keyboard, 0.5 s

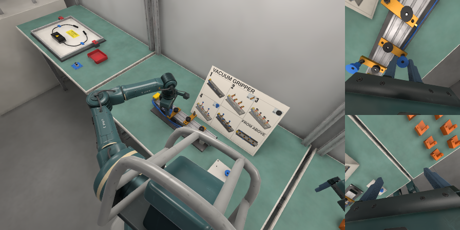R 503 647 131, 0 100 0, 32 0 -95, 110. L -14 798 631, 0 100 1, -40 1 -92, 28. Base. Camera 923, 0 80 60, 100 0 0

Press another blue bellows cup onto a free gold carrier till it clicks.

L> d2 r13 s2 e1 z12
